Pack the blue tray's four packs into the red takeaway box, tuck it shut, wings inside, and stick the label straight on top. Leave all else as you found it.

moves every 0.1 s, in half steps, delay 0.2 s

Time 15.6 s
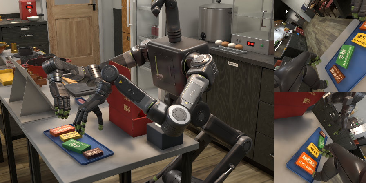C518 R412645620482597486562500422064t515507624i521586626m504587626r488587622l473589609e438627705 L450642567512598482586499551065t515493625i521414625m504413625r488413622l473411609e528630562

L463512531500462500500e443492543
L463510531500464502500e443490547
L470510525500470500500e455490539
L480506516498478500500e468486525
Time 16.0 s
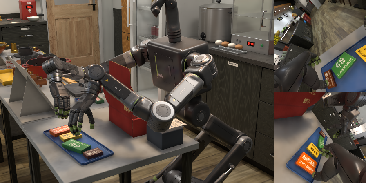C518 R412645620482597486562500422064t515507624i521586626m504587626r488587622l473589609e438627705 L443645574517598486569499572065t515493625i521414625m504413625r488413622l473411609e516629571

L490504508
L498500502
hold
hold
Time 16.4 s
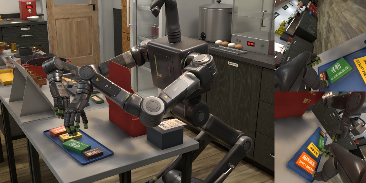C518 R412645620482597486562500422064t515507624i521586626m504587626r488587622l473589609e438627705 L438647577519597487559499581065t515493625i521414625m504413625r488413622l473411609e512627574

hold
hold
Le500488494
Le502468482
L502496500e503452474
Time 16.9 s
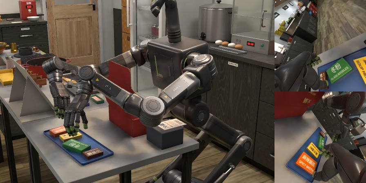C518 R412645620482597486562500422064t515507624i521586626m504587626r488587622l473589609e438627705 L439647577518597487559499581065t515493625i521414625m504413625r488413622l473411609e512626574

Le503446472
Le502444476
Le502444478
Le502444482
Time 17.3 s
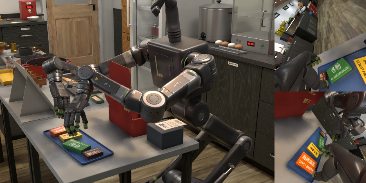C518 R412645620482597486562500422064t515507624i521586626m504587626r488587622l473589609e438627706 L439647577518597487559500581065t515493625i521414625m504413625r488413622l473411609e513616568

Le500458490
hold
hold
hold
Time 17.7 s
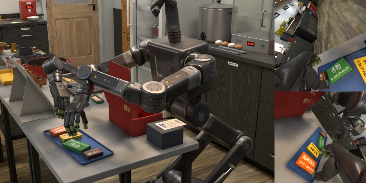C518 R412645620482597486562500422064t515507624i521586626m504587626r488587622l473589609e438627706 L439646577518597487559499581065t515493625i521414625m504413625r488413622l473411609e513607565

hold
R510526500 L504530504500498500500
R518556498 L506562508500496500500
R514574500 L504576508
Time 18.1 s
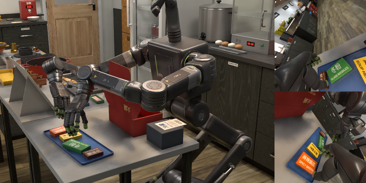C518 R412646620482597486562500422064t515507624i521586626m504587626r488587622l473589609e439628706 L438647577518597487559499581065t515493625i521414625m504413625r488413622l473411609e514609566

R504564502 L500564502
R502552502 L500552500
R502538498 L500540500e500514504
R502520498 L500520500
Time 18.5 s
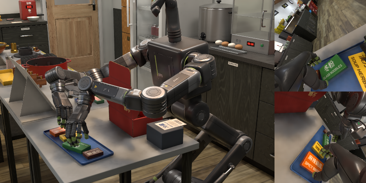C518 R414660620482597486562500422064t515507624i521586626m504587626r488587622l473589609e441635708 L439661578519597488558499582065t515493625i521414625m504413625r488413622l473411609e514617567

hold
hold
R502496500
hold
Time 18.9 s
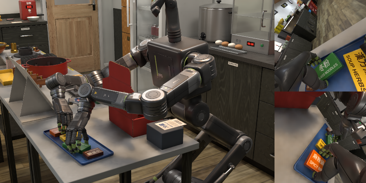C518 R414664619482597486562500422064t514507624i521586626m504587626r488587622l473589609e442636707 L439666578519597488558499582065t515493625i521414625m504413625r488413622l473411609e514617567

hold
hold
R502496498
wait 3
Rt500505500i500496500m500495500r500495500l500494500 Lt500496500i500505500m500505500r500505500l500505500
hold
Ri500496500m500495500r500495500l500495500 Lt500496500i500505500m500505500r500505500l500505500
